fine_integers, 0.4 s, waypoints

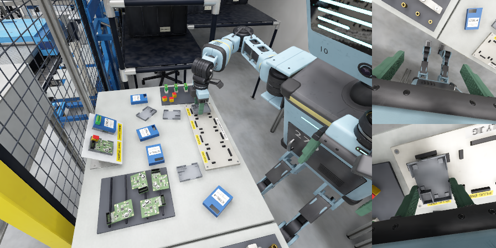R 279 -472 34, 0 0 -100, 29 96 0, 59. L 354 92 297, 0 0 -100, 0 -100 0, 110. Base. Camera 699 112 624, -37 -61 -70, -87 49 3
27902,-47205,3376,-4569,-31065,24,5870,35363,9243,29673,-31414,7,-10,11000,0,0,0

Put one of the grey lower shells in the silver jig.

27976,-47261,2426,-4564,-31071,24,5000,35366,9252,29675,-31412,3,-11,11000,3,-6,0
